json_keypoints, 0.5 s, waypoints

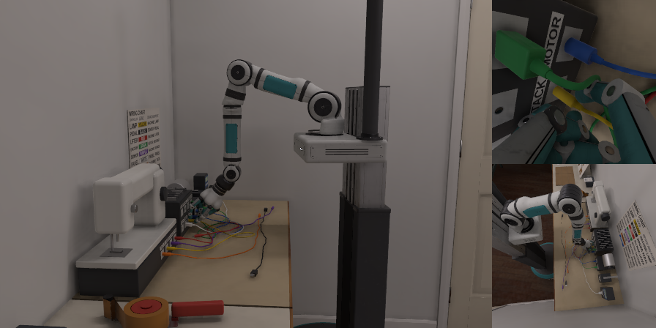R 571 -126 50, 61 -7 -79, -57 65 -50, 28, tips 0 25 113, 15 -5 146, -16 -19 81, -10 13 147, -28 -9 147. Base. Camera 384 1657 561, -1 -99 -15, -100 1 0
{"arm": {"points": [497.8, -118.4, 144.3, 584.7, -141.9, 61.6, 557.3, -110.9, 37.7], "thumb": [0.0, 24.7, 112.7], "index": [15.3, -5.4, 145.9], "middle": [-16.0, -18.9, 80.7], "ring": [-9.6, 13.0, 146.6], "little": [-27.6, -9.2, 147.0]}, "base": [0.0, 0.0, 0.000]}

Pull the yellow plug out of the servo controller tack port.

{"arm": {"points": [500.0, -117.8, 137.8, 586.5, -140.8, 54.6, 560.0, -110.8, 31.6], "thumb": [0.0, 28.3, 106.7], "index": [9.1, -2.6, 145.7], "middle": [-12.9, -17.9, 90.4], "ring": [-5.5, 7.9, 145.6], "little": [-28.0, -9.4, 147.2]}, "base": [0.1, 0.0, 0.000]}
